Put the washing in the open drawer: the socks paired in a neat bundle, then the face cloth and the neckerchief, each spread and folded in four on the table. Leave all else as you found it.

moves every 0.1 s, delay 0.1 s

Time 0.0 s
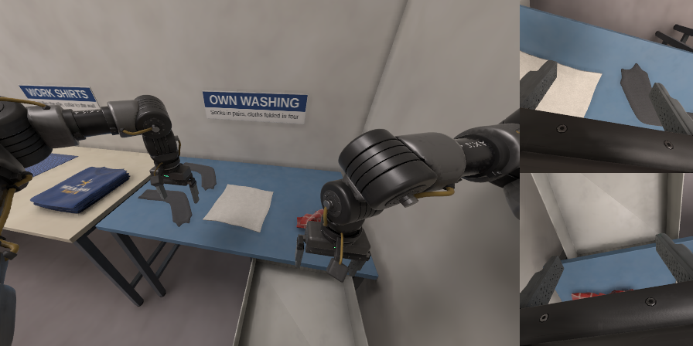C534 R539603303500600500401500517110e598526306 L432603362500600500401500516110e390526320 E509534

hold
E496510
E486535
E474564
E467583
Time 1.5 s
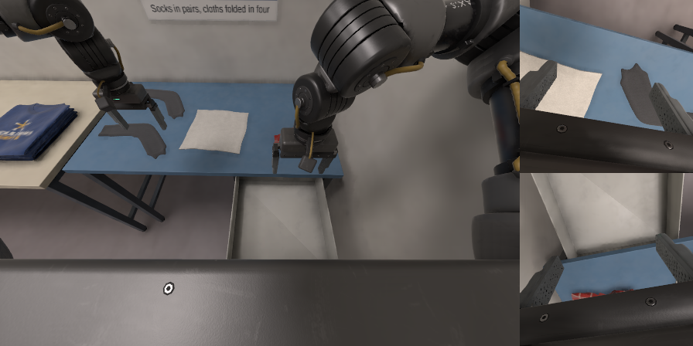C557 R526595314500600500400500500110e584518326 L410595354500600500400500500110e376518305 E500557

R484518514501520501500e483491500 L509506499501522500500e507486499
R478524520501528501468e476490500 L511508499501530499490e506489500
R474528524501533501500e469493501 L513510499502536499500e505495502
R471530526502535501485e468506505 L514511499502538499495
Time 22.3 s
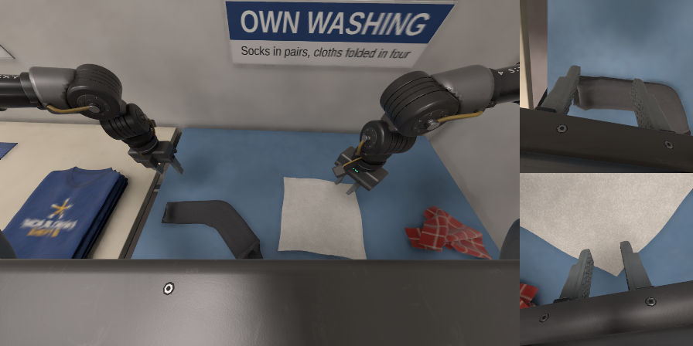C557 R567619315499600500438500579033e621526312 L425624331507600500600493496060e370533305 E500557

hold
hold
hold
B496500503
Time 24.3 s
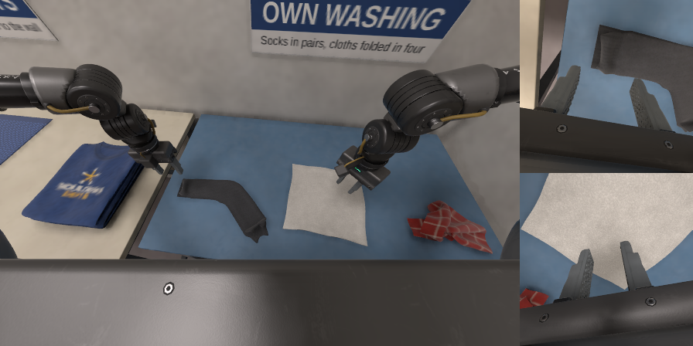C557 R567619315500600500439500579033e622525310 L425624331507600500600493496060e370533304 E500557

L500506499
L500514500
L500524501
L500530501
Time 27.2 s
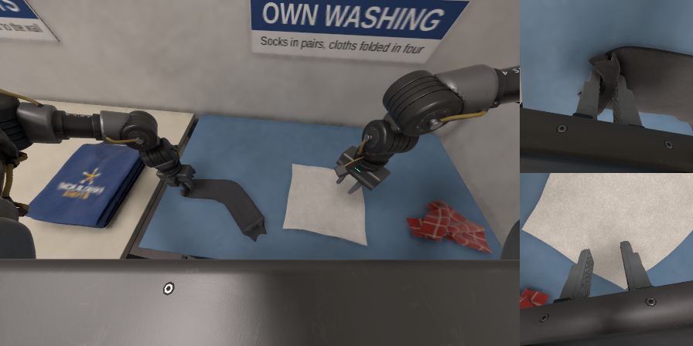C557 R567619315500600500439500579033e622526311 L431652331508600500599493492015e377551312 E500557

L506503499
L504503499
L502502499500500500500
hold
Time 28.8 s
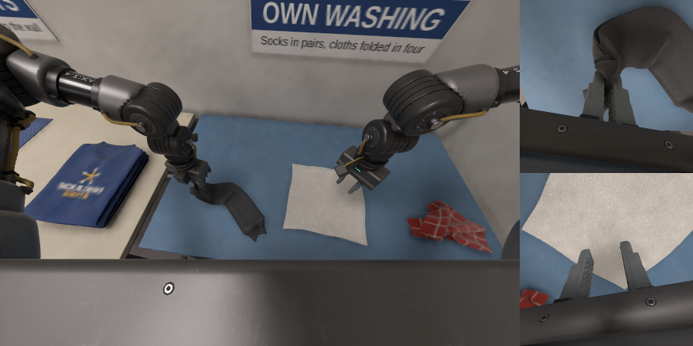C557 R567618315500600500439500579033e623525311 L452626319500600501594500465007e395532322 E500557

L547489473499519500500e555487516
L548498471499519500500e561494515
L547506472500519500500e563503513
L544516472500518499500e561515510
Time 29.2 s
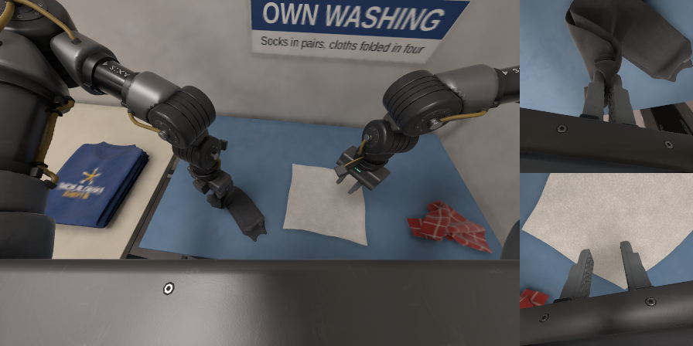C557 R567619315500600500439500579033e622525311 L471623308500600500582500442007e417527329 E500557

L541522475500517499500
L535527479499515500500
L530529483500512500500
L523529487500509499500
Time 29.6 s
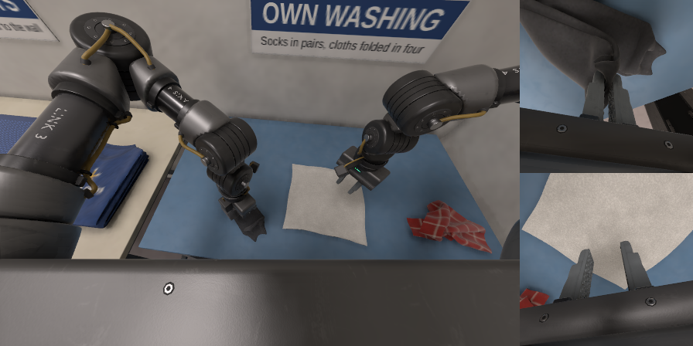C557 R567619315500600500439500579033e622526311 L486632299500600500567500425007e441535332 E500557

L517528489500507499500
L513525491500506500500
L511524492500505500500
L510518494500504499500
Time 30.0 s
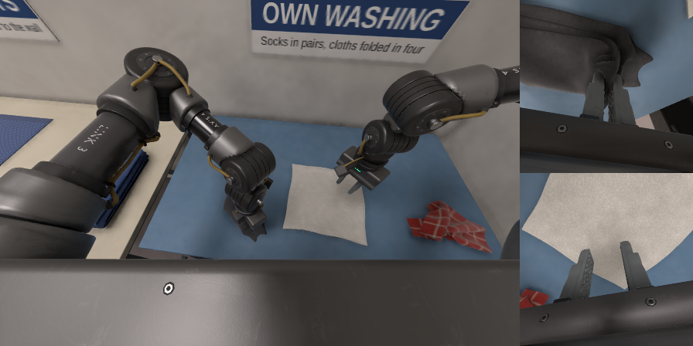C557 R567619315500600500439500579033e623526311 L493643295500600500559500419007e452547331 E500557

L507512496500503499514
L505506496
L503502495500500500528
L503500494
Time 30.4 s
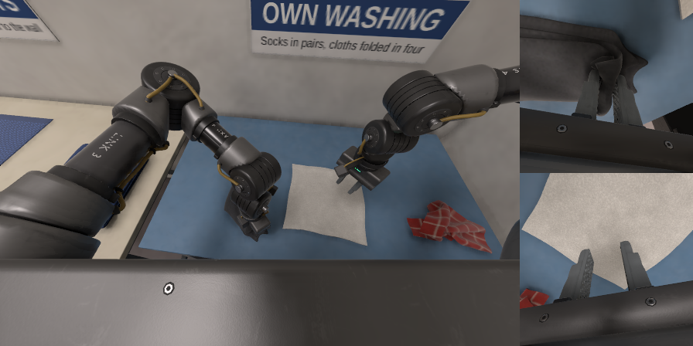C557 R567619315500600500439500579033e622526311 L496648293500600500556500417024e456552330 E500557

L504499494
hold
L501500498
hold
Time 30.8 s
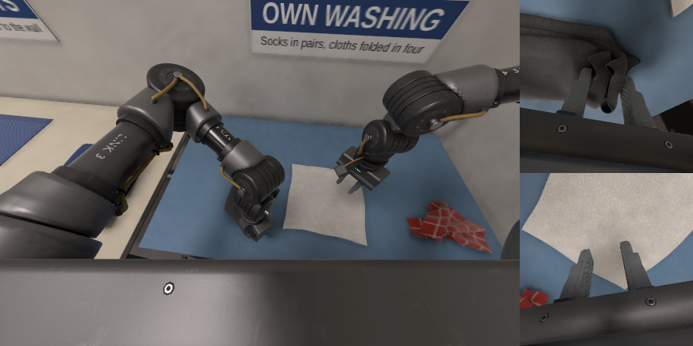C557 R567619315500600500439500579033e622526311 L497647291500600500556500417035e458553330 E500557

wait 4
L502499497
L504498493
L508492488
L509485487500501500505
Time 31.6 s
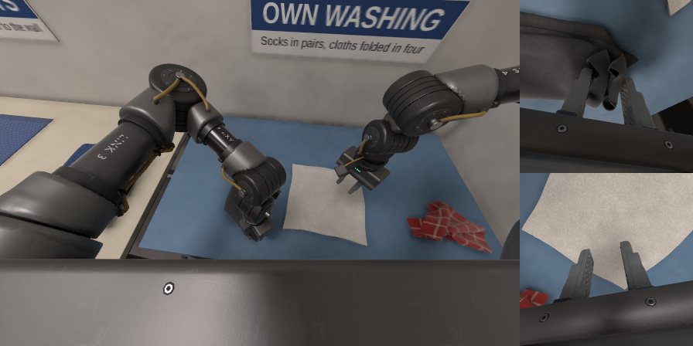C557 R567619315500600500439500579033e623526311 L498647290500600500556500417035e460553329 E500557

L505475494
L497469505500500500513
L484472523498499499500
L473480538497500498508e438478512
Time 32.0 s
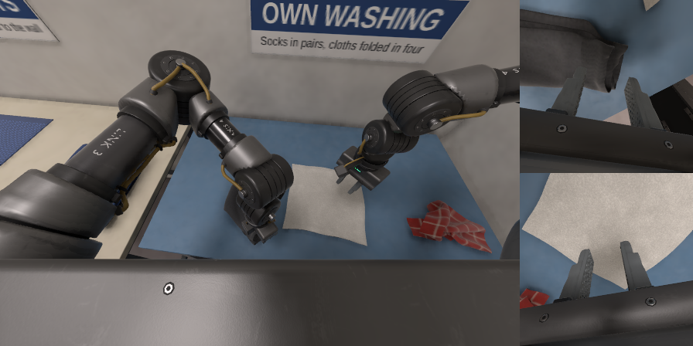C557 R567619315500600500439500579033e622526311 L500638288500600500556500417048e462545329 E500557

L465490550496500497500e422486510
L462497554496500497506e421495504
L463503554496500497500
L467507550496500498500
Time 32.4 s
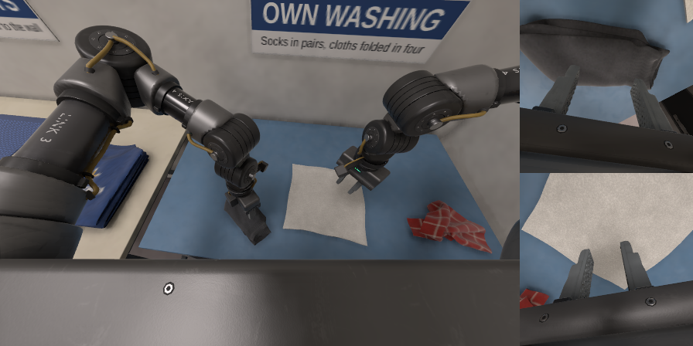C557 R567619315500600500439500579033e623526310 L488633305504600495556494417062e435539332 E500557

L474508538497500499500
L482508525499500499500
L491505512500500499500
L498502504
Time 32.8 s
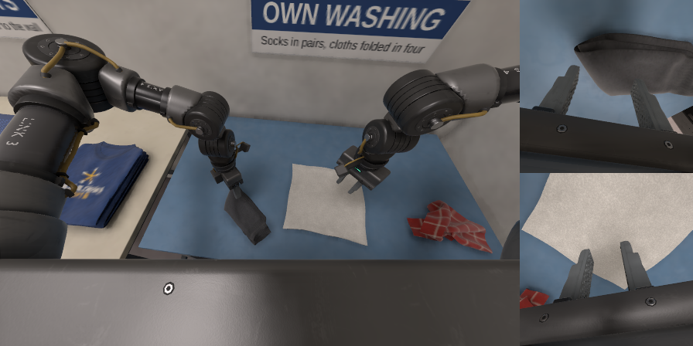C557 R567618315500600500439500579033e623525310 L477636321506599490556488418062e417542330 E500557

hold
hold
hold
L497506495500496500500
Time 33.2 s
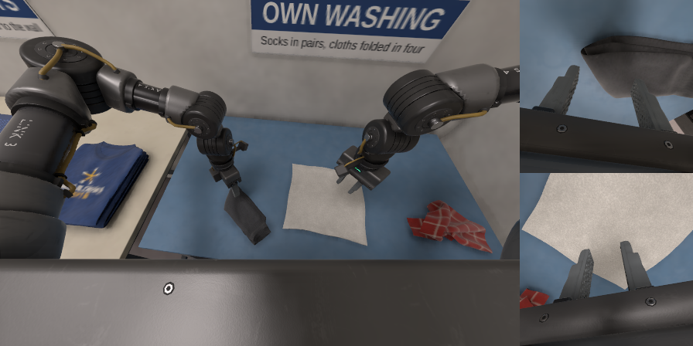C557 R567618315500600500439500579033e622525311 L476636323507599491556488418062e416542330 E500557

L494513491500492500500
L493523489500491500500
L494529492500492500500
L497529495
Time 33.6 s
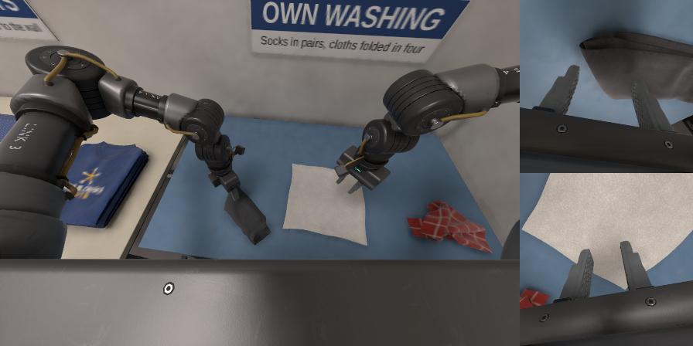C557 R567618315500600500439500579033e622525311 L474641320508599491562488423062e414546330 E500557

L499522499
L500514500
L500509499
L500505500
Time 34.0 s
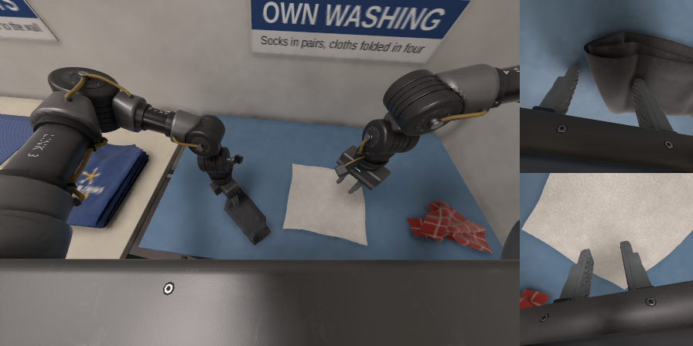C557 R567618315500600500439500579033e622525310 L473650319508599491565488425062e414554330 E500557

L500502500500500500493
L501502498
L503502497500500500478
L504502496
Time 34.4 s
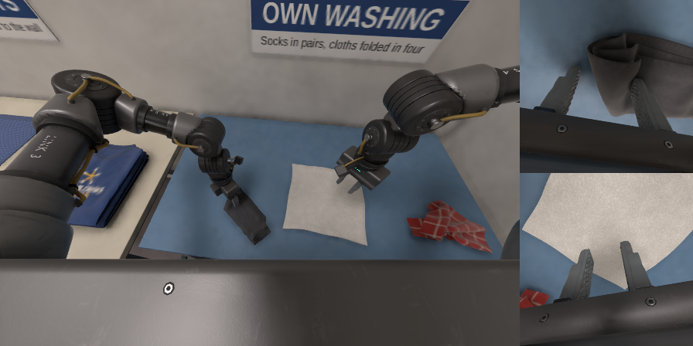C557 R567618315500600500439500579033e622525311 L474651319508599491565488425055e414555330 E500557

L504502495500500500490
L504502494500500500490
L504502495501500501490e508499502
L504502494500500501490e509499502
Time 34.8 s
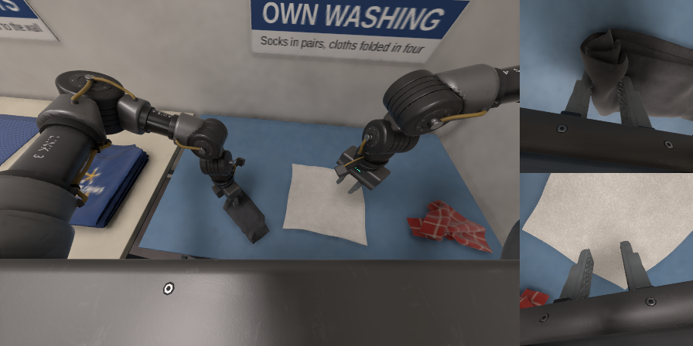C557 R567618315500600500439500579033e622525311 L475651317508599491565488425030e415556330 E500557

L504502494500500501490
L504503494500500500490
L503503496500500500494
L502503497500500500495
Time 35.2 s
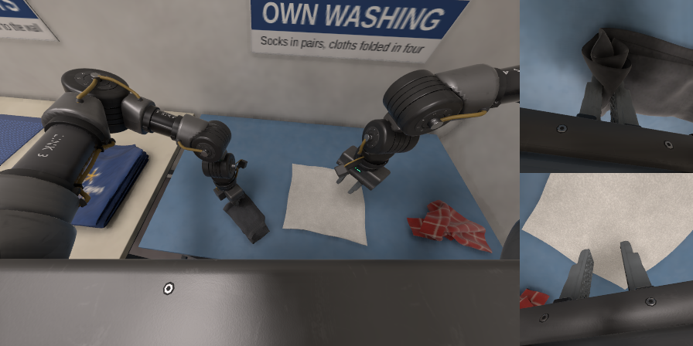C557 R567618315500600500439500579033e622525311 L477651315508599491565488425011e418555331 E500557

hold
hold
hold
L502499497501500501500
L504493496503500503500
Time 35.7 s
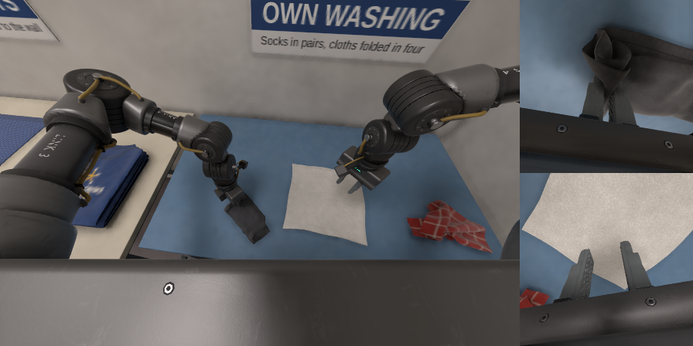C557 R567618315500600500439500579033e622525311 L478651314508599492565488425007e419555331 E500557

L508484493505500504500
L512475490505500505500
L516471483504500505500
L520472477503500504500e543471502
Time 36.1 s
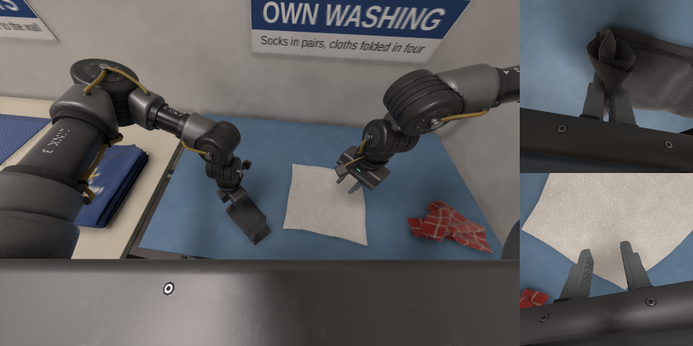C557 R567618315500600500439500579033e623525310 L481645311504600497566495425007e427550332 E500557

L524478472502500502500e549471498
L526486469e551476495
L526498469e548491494
L525508471
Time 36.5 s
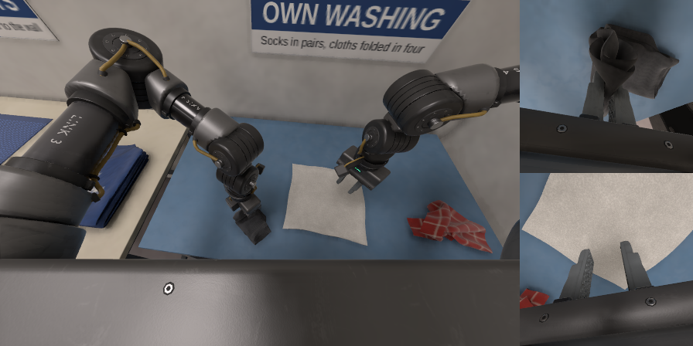C557 R567618315500600500439500579033e622525311 L490636301500600500566500425007e446539332 E500557

L520516477
L515518483
L509516490
L505511494500500500515
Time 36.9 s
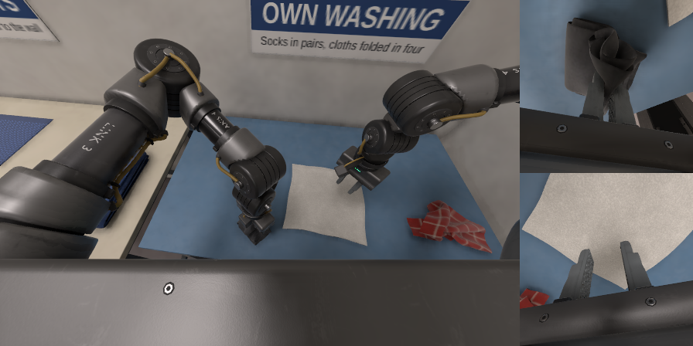C557 R567619315500600500439500579033e622526311 L498641292500600500566500425007e460544329 E500557

L504505495
L504501495500500499524
L504500495
L504500495
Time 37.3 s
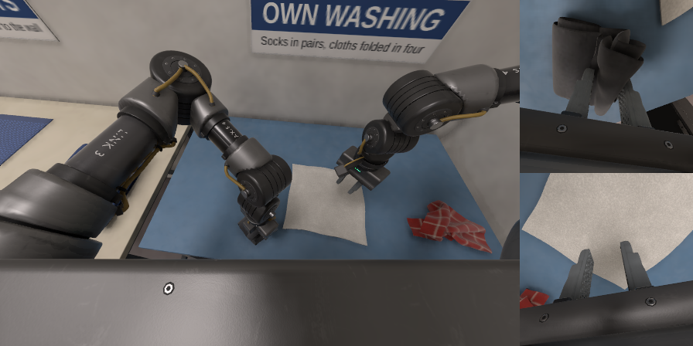C557 R567619315500600500439500579033e622526311 L500644289500600500566500425036e463547329 E500557

L503500496
hold
hold
hold
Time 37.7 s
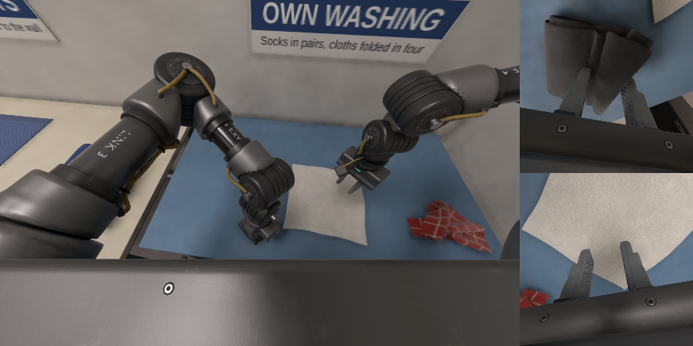C557 R567619315500600500439500579033e622526311 L501644288501600500566500425038e465548328 E500557

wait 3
R496501499500505500505 L503499497
R490502498499512499500 L506498493
R481503497499522499500 L509491489
R474504496499529498500 L509483488
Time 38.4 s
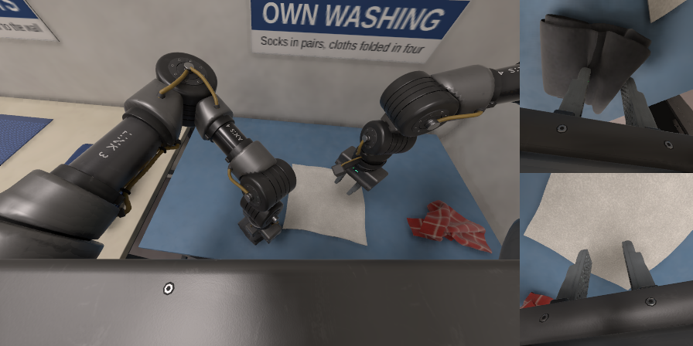C557 R565619314500600500445500583038e620526312 L502644287501600500566500425038e467547328 E500557

R469505494499535498500 L500472494
R467506493499537498505e459498521 L486466502
R466506493499538497500 L467468515
R466505494499538497500 L452476524
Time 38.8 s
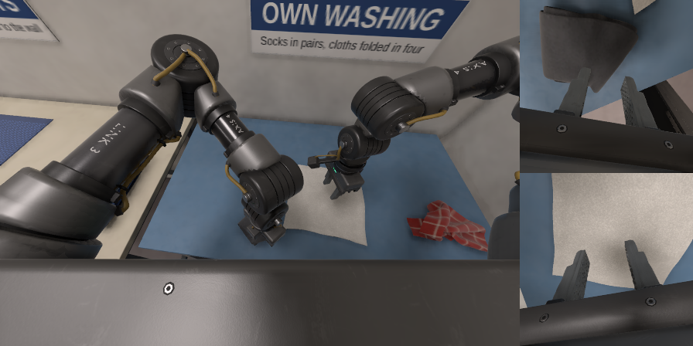C557 R554621312503600498487503599043e606525321 L502634284501600500566500425038e467539327 E500557

R466504494499539497500 L442483532
R466504494500539496505 L439488534
R466504494500539496500 L436491535500500501500e409489500
R466504494500538496503 L432493534e405491490
